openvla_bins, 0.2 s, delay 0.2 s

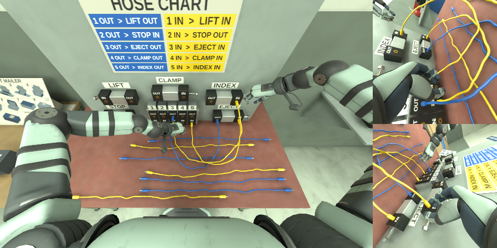R 298 -103 610, 3 29 96, -98 -16 7, 21, tips 13 23 104, 20 56 106, 5 56 105, -8 34 56. L -46 53 710, -8 32 94, -90 39 -21, 21, tips 12 -22 105, 20 -56 105, 5 -56 105, -8 -34 55. Base. Head 0 54. Camera 1544, 0 -58 -81

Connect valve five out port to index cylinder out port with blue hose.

137 133 131 125 141 151 66 128 128 128 128 128 128 128 128 128 128 128 128 116 132 123 125 115 105 67 128 128 128 128 128 128 128 128 128 128 128 128 128 128 128 128 128
